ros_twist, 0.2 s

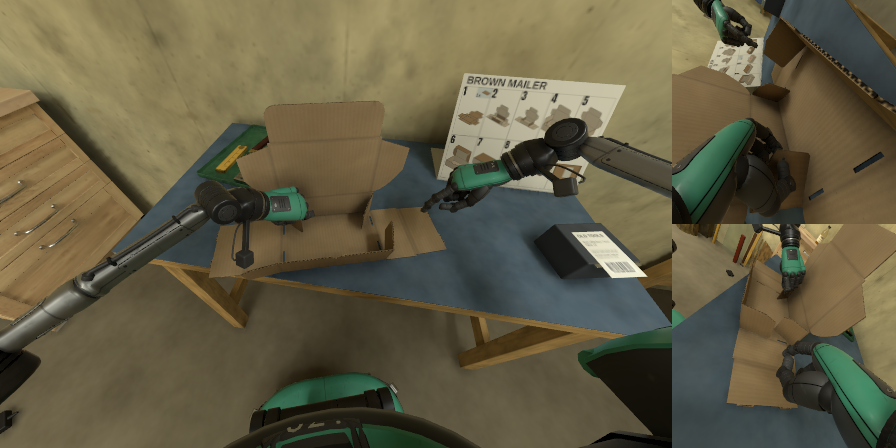R 452 -343 893, 1 5 -100, 38 92 5, 0, tips 33 78 95, 29 110 121, 5 41 64, -10 38 59, -22 37 54. L 520 26 840, 49 -4 -87, -8 99 -9, 0, tips 20 -41 101, 18 -58 108, 7 -45 61, -10 -43 56, -22 -42 51. Base. Head -9 43. Camera 137 -11 1278, 62 -11 -77, -15 -99 2

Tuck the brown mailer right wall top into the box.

right_twist: {linear: {x: 0.009, y: -0.035, z: -0.097}, angular: {x: 0.19, y: -0.09, z: 1.04}}
right_gripper: {position: 0.000}
right_thumb: {thumb_x: 0.000, thumb_y: 0.000, thumb_z: 0.000}
right_index: {index_x: 0.000, index_y: 0.000, index_z: 0.000}
right_middle: {middle_x: 0.000, middle_y: 0.000, middle_z: 0.000}
right_ring: {ring_x: 0.000, ring_y: 0.000, ring_z: 0.000}
right_little: {little_x: 0.000, little_y: 0.000, little_z: 0.000}
left_twist: {linear: {x: 0.000, y: 0.000, z: 0.000}, angular: {x: 0.00, y: 0.00, z: 0.00}}
left_gripper: {position: 0.000}
left_thumb: {thumb_x: 0.000, thumb_y: 0.000, thumb_z: 0.000}
left_index: {index_x: 0.000, index_y: 0.000, index_z: 0.000}
left_middle: {middle_x: 0.000, middle_y: 0.000, middle_z: 0.000}
left_ring: {ring_x: 0.000, ring_y: 0.000, ring_z: 0.000}
left_little: {little_x: 0.000, little_y: 0.000, little_z: 0.000}
cmd_vel: {linear: {x: 0.000, y: 0.000}, angular: {z: 0.00}}
head: {pan: 0.00, tilt: 0.00}
